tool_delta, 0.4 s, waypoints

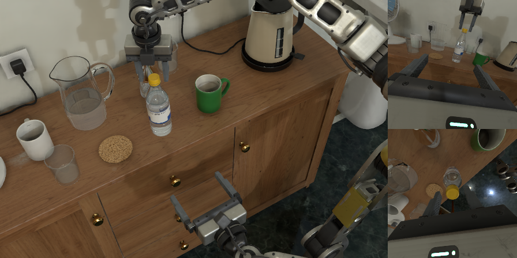R -138 790 829, 0 100 0, 100 0 -5, 54. L -28 871 532, -52 0 86, 86 0 52, 110. Camera 1008, -3 77 63, 100 4 0

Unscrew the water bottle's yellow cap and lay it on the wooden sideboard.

R500500500500500500466 L500500500
